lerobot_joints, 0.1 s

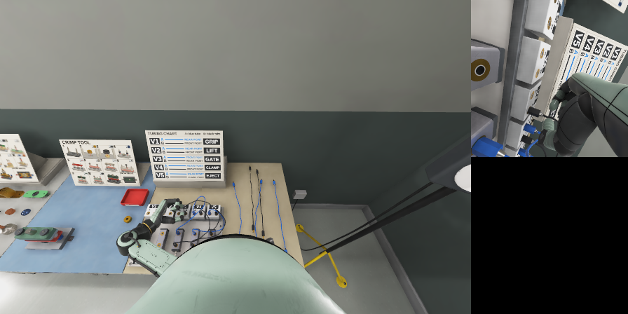R joints -66 11 81 -71 -97 16, 450 263 105, 30 -86 -41, 94 33 0, 10, tips 22 36 129, 23 77 130, 8 53 89, -13 48 80. Torso joints 705. Base. Head 0 49. Camera 108 0 903, 66 0 -75, 0 -100 0
{"j1.pos": -65.6, "j2.pos": 10.5, "j3.pos": 80.7, "j4.pos": -70.9, "j5.pos": -96.8, "j6.pos": 15.9, "grip.pos": 8, "thumb_x.pos": 22.2, "thumb_y.pos": 35.9, "thumb_z.pos": 128.5, "index_x.pos": 23.4, "index_y.pos": 76.7, "index_z.pos": 130.4, "middle_x.pos": 7.9, "middle_y.pos": 52.6, "middle_z.pos": 89.2, "ring_x.pos": -13.4, "ring_y.pos": 48.4, "ring_z.pos": 79.6, "t1.pos": 705.0, "forward.pos": 0.0, "left.pos": 0.0, "turn_left.pos": 0.0, "pan.pos": 0.1, "tilt.pos": 48.8}

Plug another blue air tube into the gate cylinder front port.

{"j1.pos": -66.7, "j2.pos": 11.8, "j3.pos": 81.1, "j4.pos": -71.0, "j5.pos": -98.4, "j6.pos": 14.7, "grip.pos": 8, "thumb_x.pos": 22.3, "thumb_y.pos": 36.0, "thumb_z.pos": 128.5, "index_x.pos": 23.4, "index_y.pos": 77.2, "index_z.pos": 130.2, "middle_x.pos": 7.8, "middle_y.pos": 52.9, "middle_z.pos": 88.8, "ring_x.pos": -13.4, "ring_y.pos": 48.5, "ring_z.pos": 79.0, "t1.pos": 705.0, "forward.pos": 0.2, "left.pos": 0.0, "turn_left.pos": 0.0, "pan.pos": 0.1, "tilt.pos": 48.8}
